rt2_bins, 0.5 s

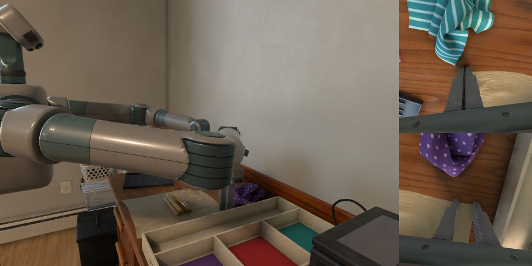R 637 -289 13, 1 0 -100, -6 -100 0, 28. L 651 -79 13, 0 0 -100, 21 -98 0, 2. Base. Camera 158 -876 423, 52 84 -18, 85 -52 2

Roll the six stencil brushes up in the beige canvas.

0 128 130 129 127 128 128 246 128 128 128 128 128 128 251 128 128 128
